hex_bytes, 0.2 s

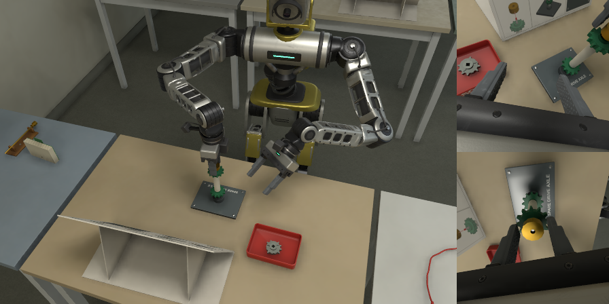R -82 892 792, 0 100 0, 21 0 98, 41. L 52 922 748, -66 64 -40, -52 0 85, 75. Base. Camera 1070, -3 72 69, 100 5 0

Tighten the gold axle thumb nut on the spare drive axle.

8008008008017FF28E9FF80080080080080080051D800800800
